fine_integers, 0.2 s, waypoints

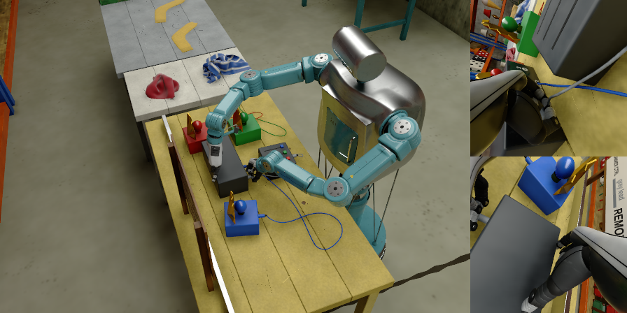R 617 -191 906, -3 -36 -93, 50 80 -33, 74, tips 15 -12 123, 10 111 121, 6 44 74. L 494 -120 829, 37 -6 -93, 16 99 0, 0, tips 19 -38 104, 19 -53 106, 7 -44 64. Base. Camera 1018 932 2159, -28 -64 -71, -89 45 -6
61733,-19099,90597,7926,29232,-5566,7421,1512,-1193,12311,989,11072,12068,640,4382,7407,49358,-11953,82876,2153,27475,-374,0,1879,-3793,10400,1918,-5276,10644,671,-4379,6404,0,0,0

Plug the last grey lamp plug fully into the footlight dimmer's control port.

60698,-18577,90170,7001,29553,-5682,5785,1500,-1170,12344,2517,9233,12749,638,4405,7414,50780,-11582,83315,1933,27318,-438,19,1950,-4937,9842,2185,-4085,9977,672,-4480,6266,-39,-46,-3
